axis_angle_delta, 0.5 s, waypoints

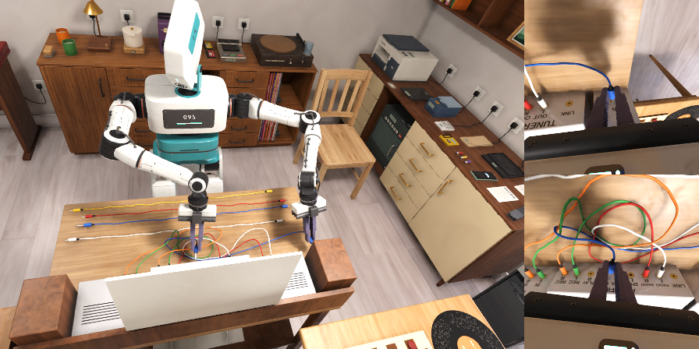R 593 -11 86, 42 -6 -90, 16 99 0, 13. L 614 439 86, 42 14 -90, -16 98 8, 13. Base. Camera 1222 -79 1151, -65 27 -71, 23 96 16

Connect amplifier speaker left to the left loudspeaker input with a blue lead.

right position: 0.9 4.9 -2.8; rotation: 0.00 0.02 1.00 8.8; gripper: 0.0
left position: 1.3 1.2 -2.8; rotation: 0.12 0.10 -0.99 9.9; gripper: 0.0
base: 0.0 0.0 0.0
